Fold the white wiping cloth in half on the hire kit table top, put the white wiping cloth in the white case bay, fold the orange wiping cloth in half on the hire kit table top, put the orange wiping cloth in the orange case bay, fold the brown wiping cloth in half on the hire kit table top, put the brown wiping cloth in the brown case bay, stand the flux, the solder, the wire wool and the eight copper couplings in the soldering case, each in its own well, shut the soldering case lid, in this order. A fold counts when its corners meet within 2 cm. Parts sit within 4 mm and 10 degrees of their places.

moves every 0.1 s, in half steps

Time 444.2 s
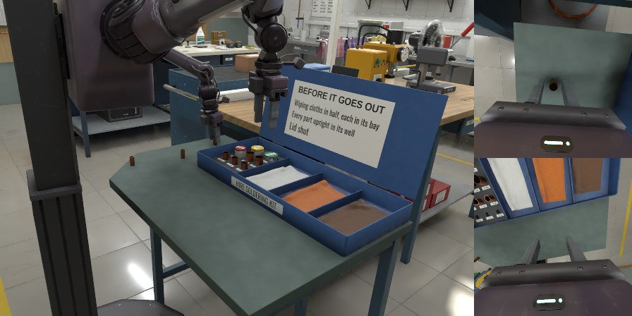C522 R521573488499600500549500413053e519484416 L482637634514599510560500420036e409530613

hold
hold
L499498497500500500497
L499498497500502500508
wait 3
L499498497500498500497
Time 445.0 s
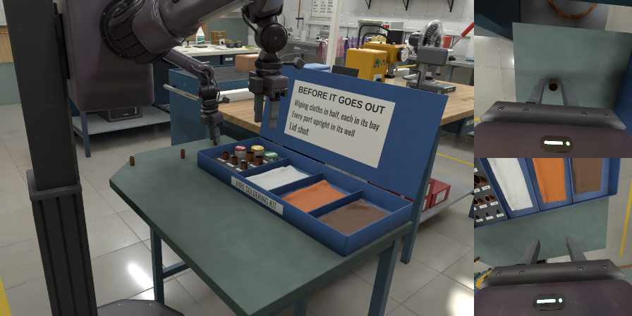C522 R521573488499600500549500413053e519484416 L482637633514599510560500420034e409530613

hold
hold
L498498499500500500496
L498498499500502500497
hold
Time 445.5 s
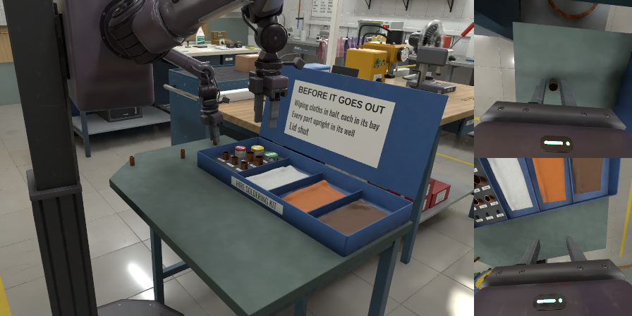C522 R521573488499600500549500413053e519484416 L482637633514599510560500420028e409530613

L499498497502500501497
hold
L499498497500500500497
hold
L498498499500500500497
